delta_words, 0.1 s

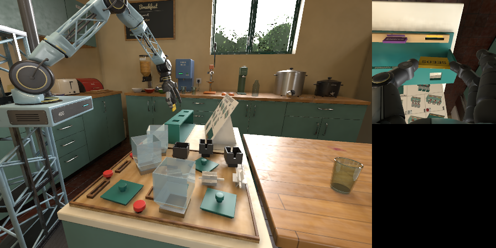R -96 216 1252, 22 98 4, 23 -9 97, 63, tips 0 -44 175, 30 95 176, 0 42 178, -30 95 176. Base. Camera 394, 0 28 96, 100 -1 0

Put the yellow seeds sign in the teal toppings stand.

R right 4 down 53 away 14 tipright 1 close 15t500528493i500501500m500457486r500500500
